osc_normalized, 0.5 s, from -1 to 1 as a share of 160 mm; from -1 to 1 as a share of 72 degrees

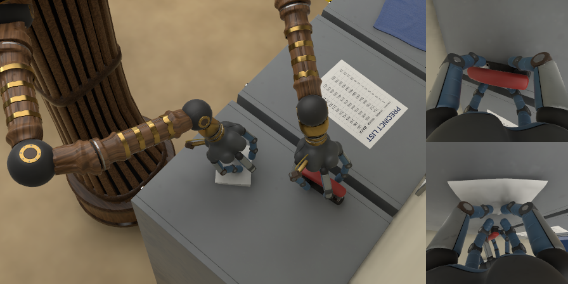R 759 -28 31, 43 29 -85, 11 92 37, 31, tips 0 -25 179, 25 0 179, 0 25 179, -25 0 179. L 974 70 39, 41 -6 -91, -61 -75 -23, 72, tips 0 46 178, 46 0 179, 0 -46 179, -47 0 178. Camera 1063 -602 1362, -28 37 -89, 76 65 4

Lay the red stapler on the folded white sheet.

[-0.002, -0.010, -0.041, 0.000, 0.000, 0.000, 0.69, 0.000, 0.000, 0.000, 0.000, 0.000, 0.000, 0.000, 0.000, 0.000, 0.000, 0.000, 0.000, -0.003, -0.008, 0.001, 0.000, 0.000, 0.000, 0.41, 0.000, -0.040, 0.000, -0.045, 0.000, 0.000, 0.000, 0.023, 0.001, 0.036, 0.000, 0.000]
